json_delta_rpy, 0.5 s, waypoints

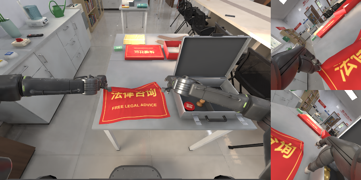R 568 -196 892, 24 -1 -97, 97 -1 24, 72, tips 12 -1 106, 20 83 106, 4 83 107, -8 31 60, -17 30 57. L 571 184 892, 24 0 -97, -97 0 -24, 0, tips 12 -30 105, 19 -39 104, 6 -40 106, -8 -36 47, -18 -35 42. Base. Head 0 50. Camera 131 0 1377, 64 0 -77, 0 -100 0

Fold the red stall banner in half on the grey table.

{"right": {"position": {"x": 12.4, "y": 5.5, "z": -1.4}, "rotation": {"roll": 0.0, "pitch": 1.1, "yaw": 1.8}, "grip": 0.77, "thumb": {"thumb_x": 0.4, "thumb_y": 6.1, "thumb_z": -1.1}, "index": {"index_x": -0.1, "index_y": -6.8, "index_z": -0.7}, "middle": {"middle_x": 1.1, "middle_y": -5.7, "middle_z": -1.4}, "ring": {"ring_x": -0.4, "ring_y": 2.8, "ring_z": -4.5}, "little": {"little_x": -0.7, "little_y": 2.2, "little_z": -6.4}}, "left": {"thumb": {"thumb_x": 3.0, "thumb_y": -27.2, "thumb_z": -11.9}, "index": {"index_x": -3.2, "index_y": 9.7, "index_z": -4.9}, "middle": {"middle_x": -2.2, "middle_y": 11.4, "middle_z": -6.8}, "ring": {"ring_x": -0.3, "ring_y": 0.1, "ring_z": 0.0}, "little": {"little_x": 0.6, "little_y": 0.8, "little_z": 0.6}}}
